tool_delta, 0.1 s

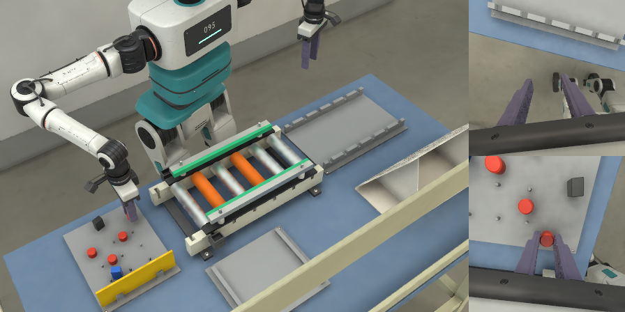R -336 1215 888, 0 100 0, -55 0 83, 25. L 237 1089 1447, 0 100 0, -55 0 -83, 52. Base. Camera 1248, -2 74 68, 100 2 0

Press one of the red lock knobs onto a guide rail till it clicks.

R500500469500500500491 L500500500500500500499 B500500500
